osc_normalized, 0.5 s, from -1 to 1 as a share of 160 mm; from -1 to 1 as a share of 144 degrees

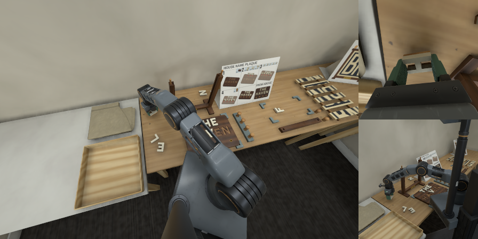R 405 504 797, -1 0 -100, 82 -57 0, 55. Base. Head 17 60. Camera 4 185 1497, 48 14 -87, 28 -96 0

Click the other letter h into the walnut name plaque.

[-0.002, -0.001, 0.036, 0.014, -0.010, 0.007, 0.03, 0.000, 0.000, 0.000, 0.000, 0.000]
